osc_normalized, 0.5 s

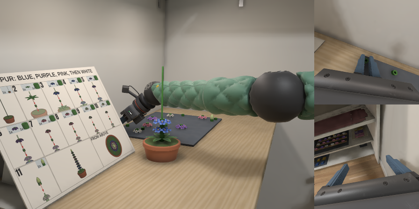R 455 -242 565, 84 0 -54, 0 -100 0, 110. L 1158 263 791, 74 18 -64, 23 -97 0, 13. Base. Camera 492 1173 1082, 46 -87 -18, -88 -47 1

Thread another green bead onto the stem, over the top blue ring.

[0.000, 0.000, 0.000, 0.000, 0.000, 0.000, -1.00, -0.257, 0.080, 0.527, -0.004, -0.003, 0.050, 0.83, 0.000, 0.000, 0.000]
